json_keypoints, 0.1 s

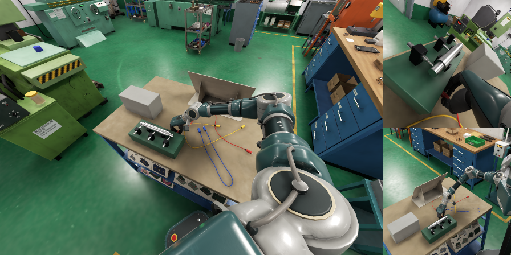R 560 -198 49, -2 2 -100, 72 70 0, 9, tips 14 35 124, 22 61 125, 5 58 125, -10 43 56, -22 42 51. Base. Head -30 52. Camera 121 -46 688, 53 -30 -79, -50 -87 0
{"arm": {"points": [562.0, -200.6, 169.2, 549.6, -208.4, 49.2, 570.6, -187.9, 49.2], "thumb": [13.7, 35.0, 124.2], "index": [22.4, 60.8, 125.2], "middle": [5.4, 57.9, 124.8], "ring": [-9.8, 42.6, 55.8], "little": [-21.7, 41.7, 50.8]}, "base": [0.0, 0.0, 0.000], "head": [-0.522, 0.909]}

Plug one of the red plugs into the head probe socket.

{"arm": {"points": [560.6, -197.7, 168.4, 551.4, -202.5, 48.5, 565.6, -188.4, 48.5], "thumb": [17.4, 57.6, 115.2], "index": [22.1, 50.3, 121.2], "middle": [5.5, 48.5, 120.3], "ring": [-9.9, 42.1, 56.1], "little": [-21.4, 41.7, 50.8]}, "base": [-0.1, 0.0, 0.000], "head": [-0.520, 0.908]}
